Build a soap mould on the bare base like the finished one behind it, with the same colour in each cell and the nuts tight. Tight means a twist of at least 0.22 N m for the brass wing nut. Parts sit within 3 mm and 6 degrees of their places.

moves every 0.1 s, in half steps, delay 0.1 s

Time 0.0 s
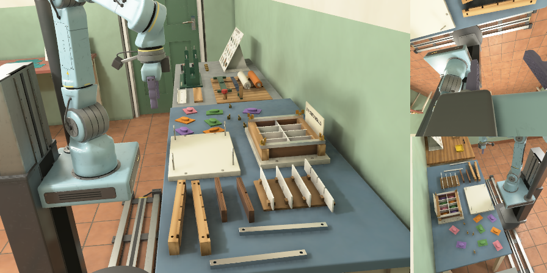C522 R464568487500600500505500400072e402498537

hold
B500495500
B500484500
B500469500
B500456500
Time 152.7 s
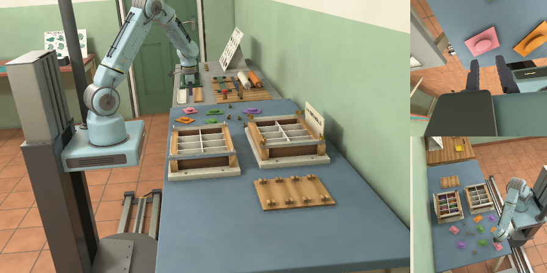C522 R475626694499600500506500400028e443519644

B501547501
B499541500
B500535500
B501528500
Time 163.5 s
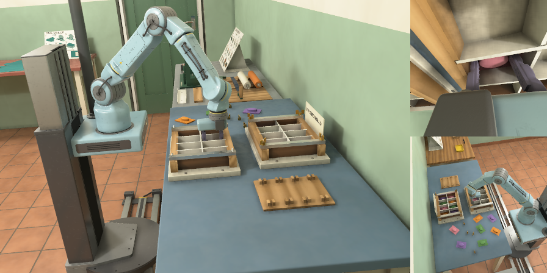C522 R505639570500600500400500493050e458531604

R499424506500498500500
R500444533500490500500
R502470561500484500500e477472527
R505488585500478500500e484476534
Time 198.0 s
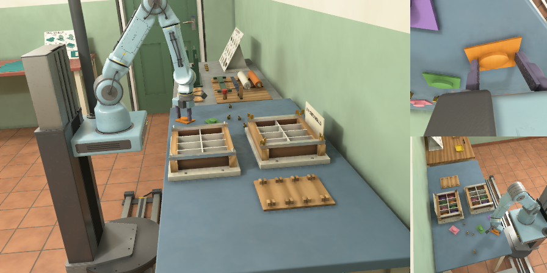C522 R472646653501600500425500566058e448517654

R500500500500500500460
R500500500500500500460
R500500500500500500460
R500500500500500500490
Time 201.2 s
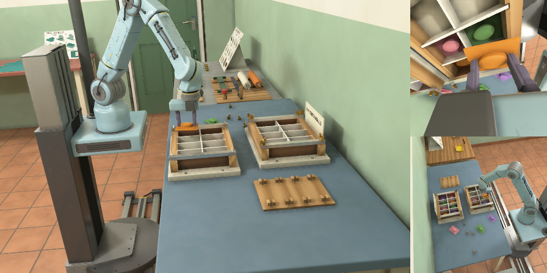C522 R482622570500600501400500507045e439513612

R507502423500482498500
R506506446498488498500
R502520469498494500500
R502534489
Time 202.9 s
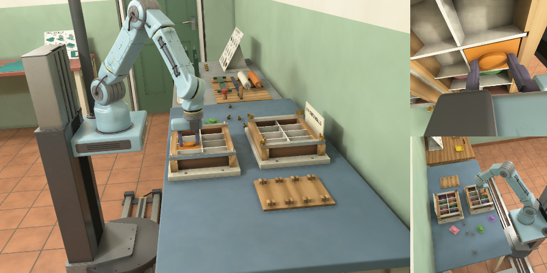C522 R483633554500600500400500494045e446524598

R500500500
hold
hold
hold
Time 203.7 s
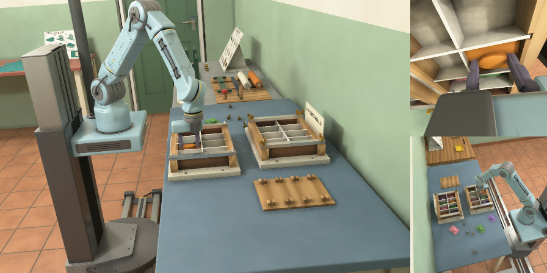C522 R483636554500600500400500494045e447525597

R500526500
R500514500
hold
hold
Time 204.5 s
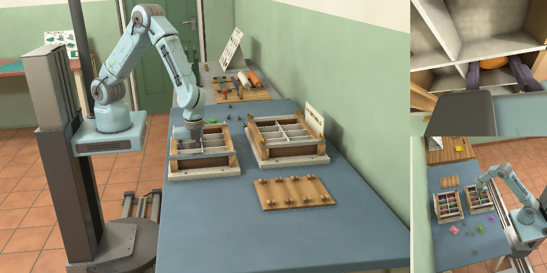C522 R484641554500600500400500494052e449528594

hold
R500496500
R500480500
R500458500
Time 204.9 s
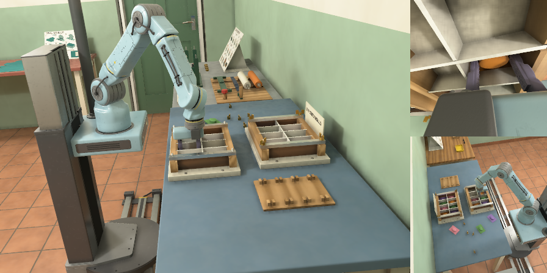C522 R484641554500600500400500494050e449528595

R500438502
R502434510500504500500
R509454535500514500500
R514476562500526500500
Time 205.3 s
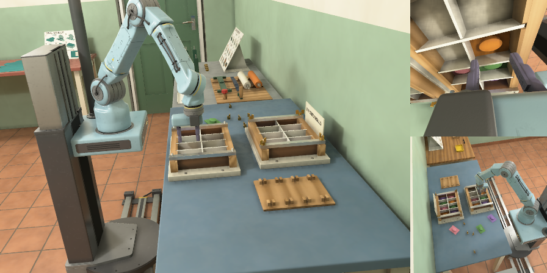C522 R484628556501600500400501497050e445522600

R519492586500536500500
R522498600500542500508
R523500606500544500500
R523502606500546500500
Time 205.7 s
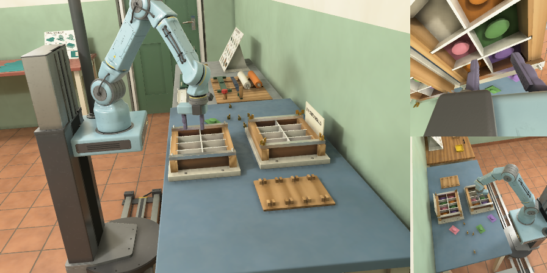C522 R489626576501600500403501525057e446517613

R521500606500546500500e503490565
R521500606502546500500e502492563
R521500604502546500500
R523502606500544500500
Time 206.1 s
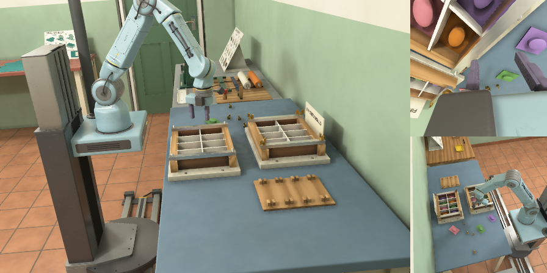C522 R494626599501600500418501558058e447515628

R523500606500544500500
R523498604500546500500
R522500602500544500500
R521508596502540500500
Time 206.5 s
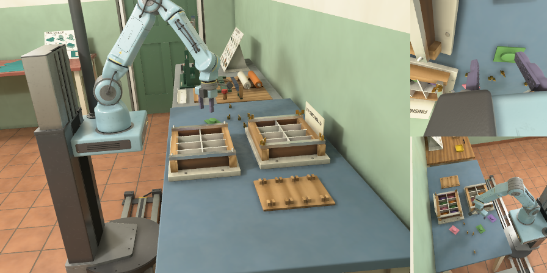C522 R499626623501600499443501582058e448516645

R518530578502532500500
R512552553500524500500
R505558527500512500500
R500550512500504498500
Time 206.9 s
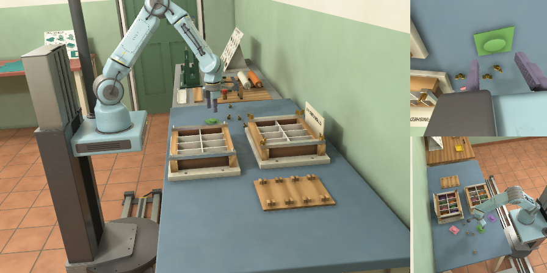C522 R502634638500600499463501593058e452520658

R498534502
R500518500
hold
R500502500
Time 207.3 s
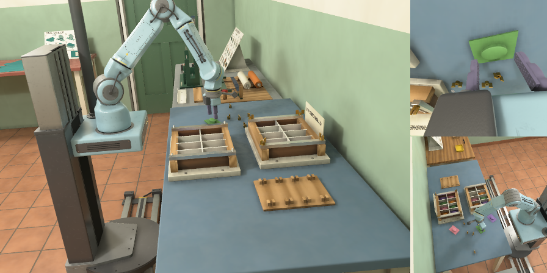C522 R502640639501600499463501593058e456524659

hold
hold
R498506500
R498516500502500502500
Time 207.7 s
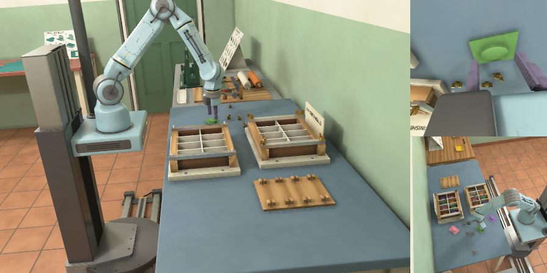C522 R502641639501600499463501593058e457524659

R498522502
R499524504
R497518505
hold
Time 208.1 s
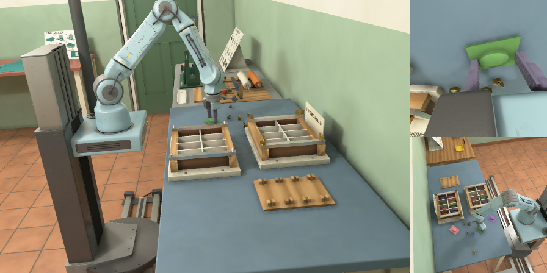C522 R502645639500600500463500593058e459527658

R498502500
R500500500500500500460
R500500500500500500460
R500500500500500500460
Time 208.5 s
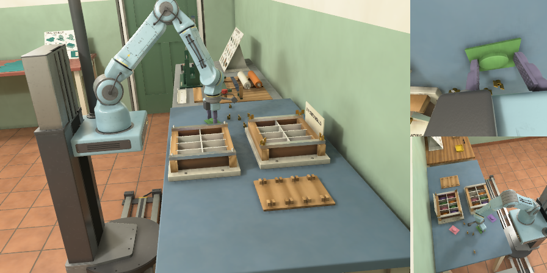C522 R502646639500600500463500593052e460527658

R500500500500500500460
R500500500500500500490
R500500500500500500490
R500498500500500500490
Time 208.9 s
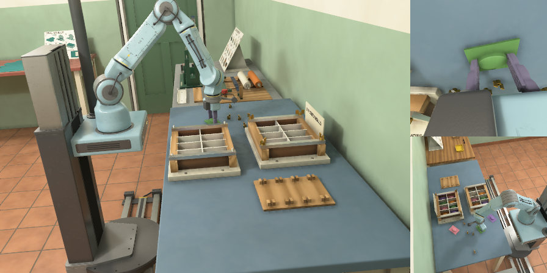C522 R501646639500600500463500593045e460527658

R500486500
R500474500
R500470500
R500476500
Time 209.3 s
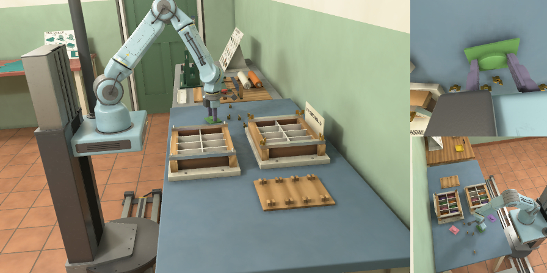C522 R501642639501600500463500593045e458526658

R500486500
hold
R500500500
hold
R500496498
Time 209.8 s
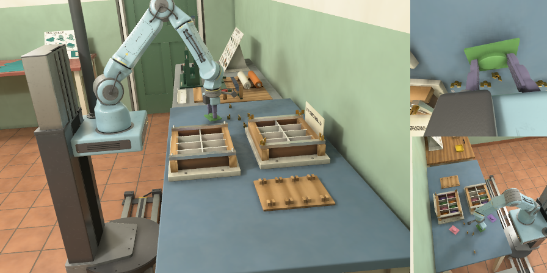C522 R501640639500600500463500593045e456524659

R501478485500494500500e487486484
R502458471500486500500e478476472
R502440447500478500500
R504438428500470500500
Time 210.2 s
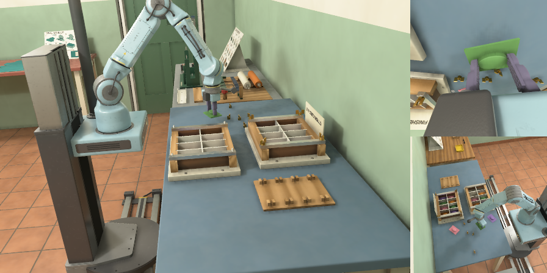C522 R502633635501600500456500590045e453521656

R505446411500464500500
R503458402498460500500
R504478397500456500500
R504494395500454502500
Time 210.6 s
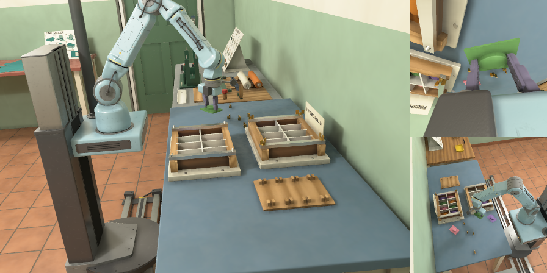C522 R502622614501600500432500574045e448516643

R503502393500454502500
R503500393500454500500
R505498391500454498500
R505500393498454500500
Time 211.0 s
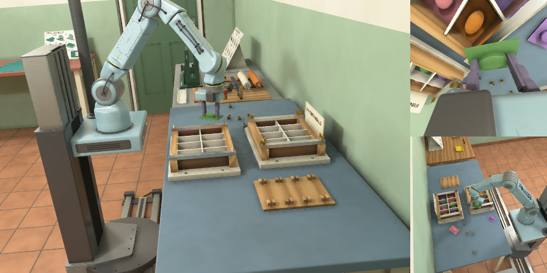C522 R503622588500600501409500542045e452519624

R507500393498454500500
R508498396500456500500
R505498403500458500500
R503502414500462500500
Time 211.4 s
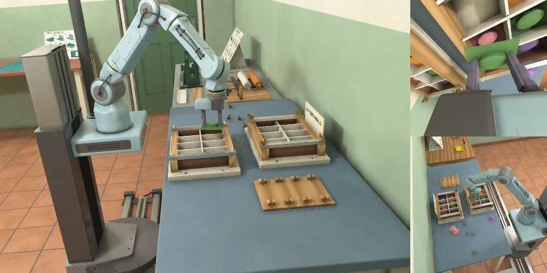C522 R504622567499600501401499513045e453523612

R502510436500472500500
R501520463500484498500
R501528485
R501532496
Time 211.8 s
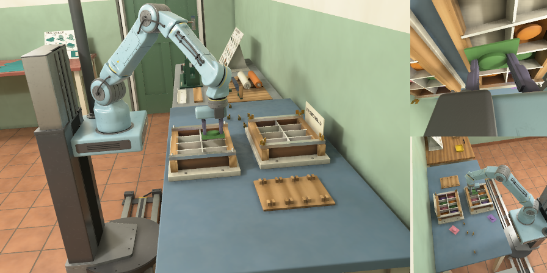C522 R505625556500600500400500494045e454528602

R500522500
R500508500
hold
hold
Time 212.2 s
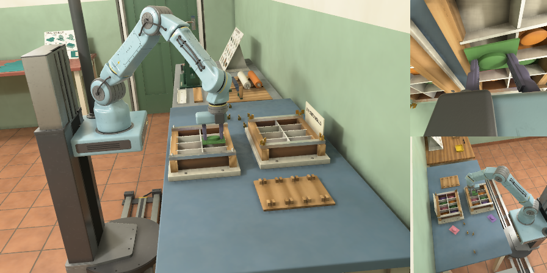C522 R505629555500600500400500494045e456531600

hold
R500504500500498502500
R500510500
R502514500
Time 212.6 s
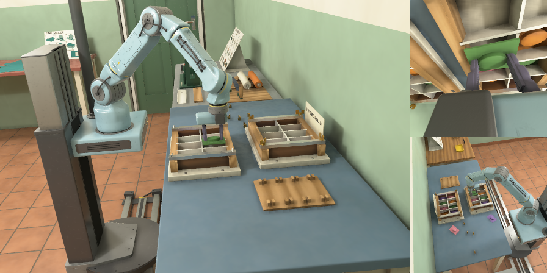C522 R505629555499600500400499494045e456531600

R500516500
R500514500
R500510500
hold
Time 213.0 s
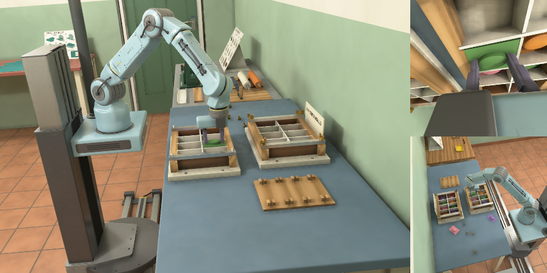C522 R505633555499600501400499494045e457532599

hold
hold
R500510500
R500524500
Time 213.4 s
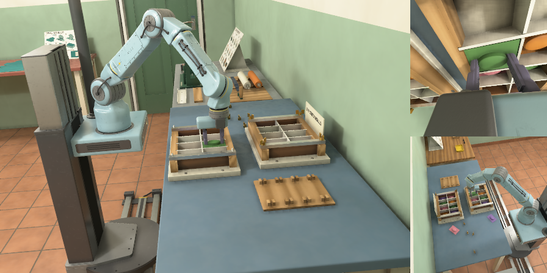C522 R505634555499600500400499494045e458533599

R500534500
R500534500
R500524500
R498514500
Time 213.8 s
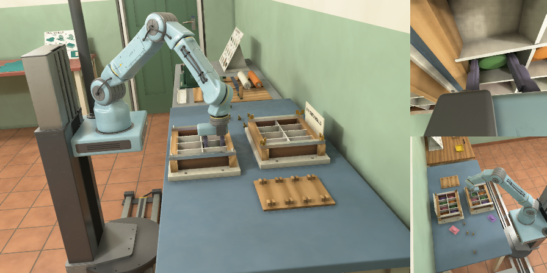C522 R505640555499600501400499494045e460536598

hold
R500502502
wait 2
R502502502
R504502501500500500514
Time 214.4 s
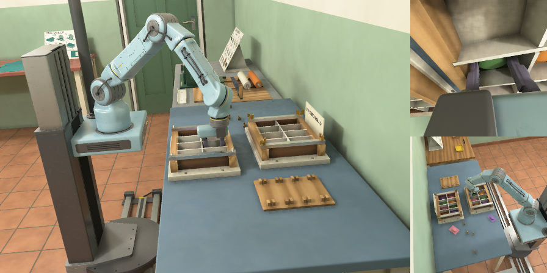C522 R505641555499600500400499494045e460537597

R502502502500500500505
R502502500
hold
R500496500
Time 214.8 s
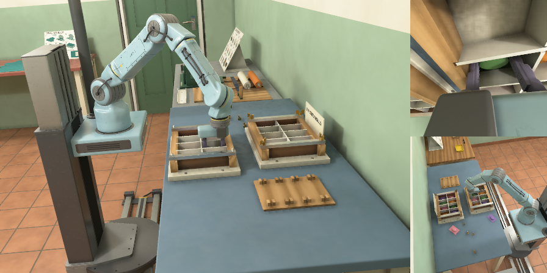C522 R505641555499600500400499494050e460537597

R500480500
R500458500e482478503
R500436500
R503422505500502500500
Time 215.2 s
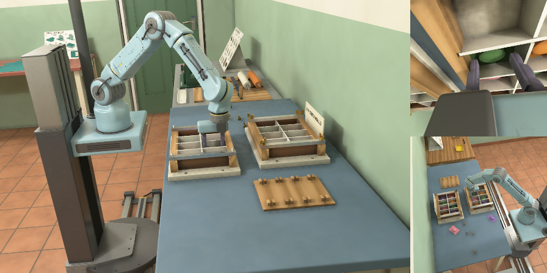C522 R505635555499600501400499494050e459535598

R520432527500508500500
R536450548500516500500
R550476566500522500500
R561490580500526500508
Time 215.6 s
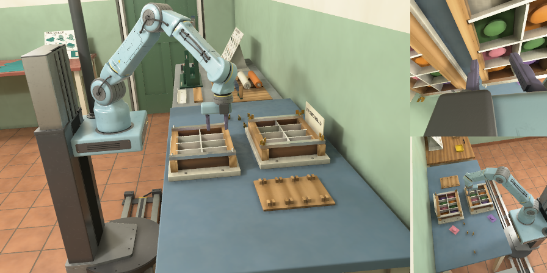C522 R511622563500600500400500502050e456528605

R564500585500528500500
R564500585500530500500
R563500583500530500500
R566500587500528500500
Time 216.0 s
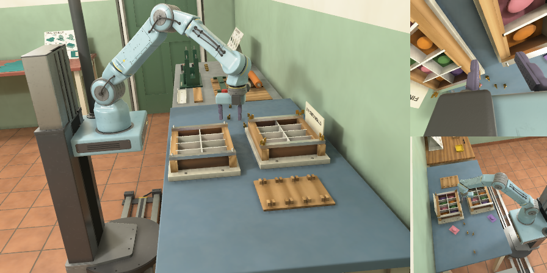C522 R527621584500600500404500527058e465532620

R564502585500528500500
R562500586500528498500
R562502586500528498500
R564502585500528500500
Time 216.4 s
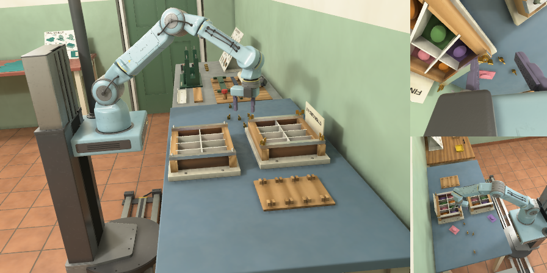C522 R539621600500600500411500545058e470536629

R563500583500530500500
R564504585500528498500
R563522581500526498500
R559542574500526500500
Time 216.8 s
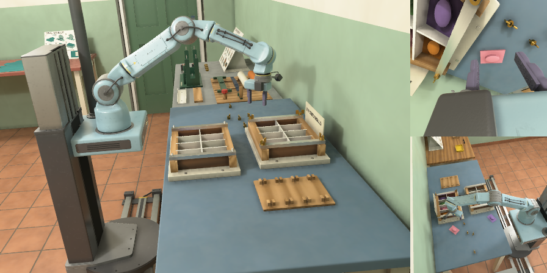C522 R553622619500600500423500564058e477545640

R546556556500520500500
R531562541502514498500
R514560522
R505550507500502498500
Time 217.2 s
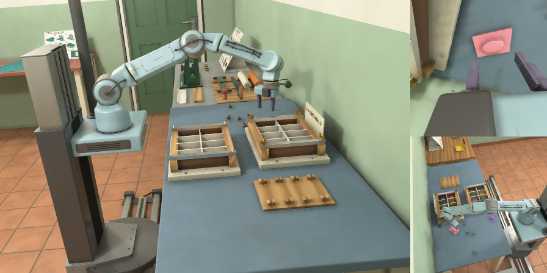C522 R562634631500600500433500574058e485560646

R500532500
R500516498
hold
hold
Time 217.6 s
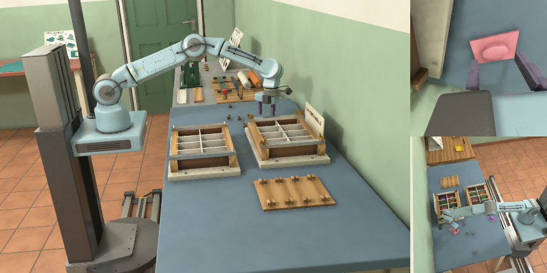C522 R563640631501600500433501574058e486564646

hold
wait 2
R498508502
R495518503500500502500
R495526503
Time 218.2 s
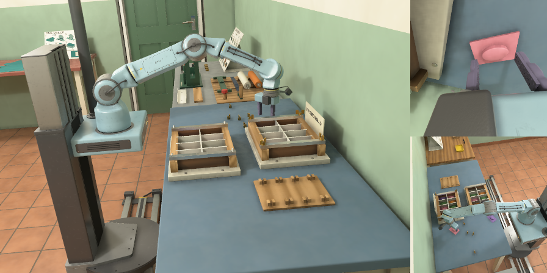C522 R562641631501600500433500574058e486564646

R496526503
R497516505
R499506504
R498502500
